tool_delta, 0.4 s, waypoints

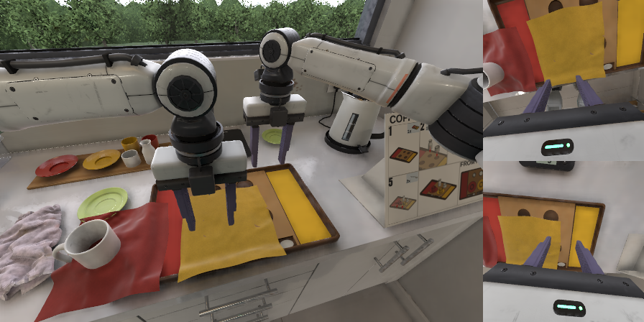R 71 317 396, 0 100 -1, 99 0 16, 64. L -59 324 217, 0 100 0, 99 0 17, 64. Base. Head -3 39. Camera 464, 0 63 78, 100 0 0

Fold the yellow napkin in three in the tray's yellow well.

R519457530500501496494 L499540527500500497494 B500500500
